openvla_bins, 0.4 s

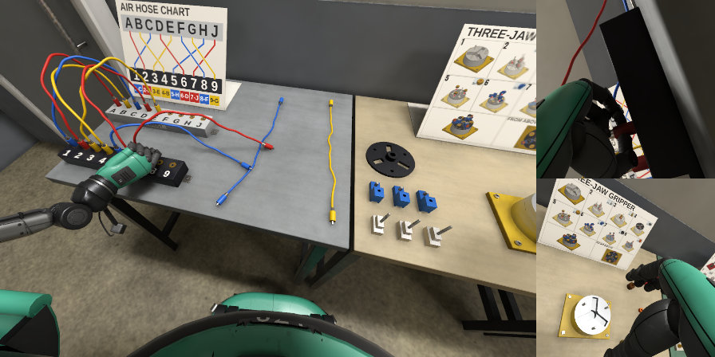R 520 -77 111, 1 57 82, 58 -68 46, 96, tips 15 -12 123, 21 106 124, 4 106 125, -13 107 122, -28 104 102. L -345 -74 560, -29 -62 73, -93 36 -7, 1, tips 17 -37 105, 19 -60 107, 6 -45 62, -10 -44 56, -22 -42 51. Base. Head 5 48. Camera 473, -1 -58 -82

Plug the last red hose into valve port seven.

128 128 128 128 128 128 255 128 128 128 128 128 128 128 128 128 128 128 128 128 128 128 128 128 128 128 128 128 0 128 128 128 128 128 128 128 128 128 128 128 128 128 128 128 128 128 128 128 128
